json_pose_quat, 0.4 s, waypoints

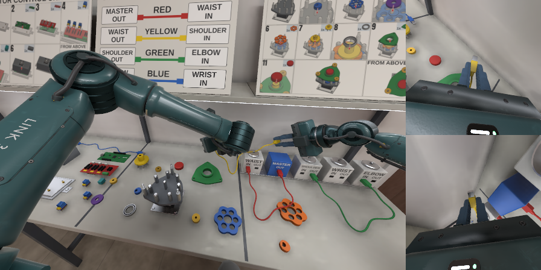R 590 -206 138, 58 56 -59, -46 -37 -81, 14. L 539 52 146, 73 37 -58, 52 -84 13, 14. Base. Camera 118 14 437, 84 13 -53, 16 -99 0
{"right": {"position": [0.590, -0.206, 0.138], "rotation": [0.422, -0.811, 0.370, -0.167], "gripper": 0.014}, "left": {"position": [0.539, 0.052, 0.146], "rotation": [0.071, -0.846, -0.271, -0.453], "gripper": 0.014}, "base": [0.000, 0.000, 0.000]}

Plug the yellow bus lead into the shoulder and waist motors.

{"right": {"position": [0.507, -0.259, 0.131], "rotation": [0.300, -0.915, 0.216, -0.163], "gripper": 0.000}, "left": {"position": [0.497, -0.054, 0.141], "rotation": [0.033, -0.904, -0.150, -0.399], "gripper": 0.000}}
